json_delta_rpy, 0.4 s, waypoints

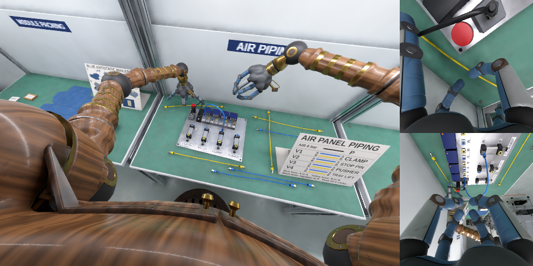R 704 -39 342, -3 58 -81, -69 58 44, 27, tips 0 -23 178, 23 0 179, 0 23 179, -23 0 179. L 813 320 59, 1 -1 -100, -99 -15 -1, 20, tips 0 20 163, 141 14 161, 0 -20 163, -145 0 159. Base. Camera 98 19 871, 49 13 -86, 25 -97 0

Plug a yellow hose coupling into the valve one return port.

{"right": {"position": {"x": 1.3, "y": -1.1, "z": -1.4}, "rotation": {"roll": 0.0, "pitch": 0.1, "yaw": 0.0}, "grip": 0.13, "thumb": {"thumb_x": 0.0, "thumb_y": 0.8, "thumb_z": 0.0}, "index": {"index_x": -1.2, "index_y": 0.9, "index_z": -0.4}, "middle": {"middle_x": 0.0, "middle_y": -0.6, "middle_z": -0.3}, "ring": {"ring_x": 1.0, "ring_y": -0.2, "ring_z": -0.3}}, "left": {"position": {"x": 8.7, "y": -3.1, "z": 1.4}, "rotation": {"roll": 1.7, "pitch": 1.0, "yaw": 2.8}, "grip": 0.11, "thumb": {"thumb_x": 0.0, "thumb_y": 0.9, "thumb_z": 0.1}, "index": {"index_x": 18.0, "index_y": -35.0, "index_z": -23.0}, "middle": {"middle_x": 0.0, "middle_y": 0.1, "middle_z": 0.0}, "ring": {"ring_x": -2.0, "ring_y": 0.0, "ring_z": -2.0}}, "base": {"forward": 0.3, "left": -0.1, "turn_left": -0.1}}
